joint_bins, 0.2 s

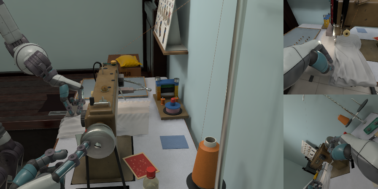R joints 14 19 38 72 105 -95 0, 514 -463 154, -3 100 7, 100 2 1, 0, tips 44 96 117, 47 144 146, 7 50 81. L joints 10 32 -50 123 -13 -71 102, 435 12 20, 18 -46 -87, -87 -49 8, 0, tips 21 -44 153, 24 -70 155, 9 -55 93. Torso joints 558. Base. Camera 750 -984 547, -3 91 -41, 100 3 -2

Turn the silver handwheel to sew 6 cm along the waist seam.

139 129 121 106 123 129 115 1 128 128 128 127 127 128 128 128 128 128 129 128 128 129 129 128 6 128 128 128 128 128 128 128 128 128 128 128 128 128
